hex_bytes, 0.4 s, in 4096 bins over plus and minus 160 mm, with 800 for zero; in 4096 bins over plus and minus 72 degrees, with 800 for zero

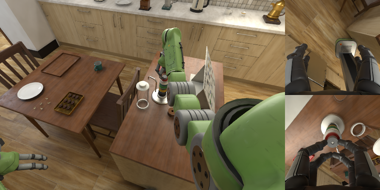R 130 593 665, -4 100 6, -83 0 -56, 23, tips 18 -19 146, 18 20 146, -18 5 141, -18 -6 141. L -452 594 116, 0 100 0, 88 0 47, 126, tips 18 74 147, 18 -74 147, -18 -74 147, -18 74 147. Base. Head -28 50. Camera 796, 0 77 64, 100 0 0

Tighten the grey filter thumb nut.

8357687FD858809C65EEA8008008008007EB800800800800800800800800800800800800800000800800800800800800800800800800800800800800800800800
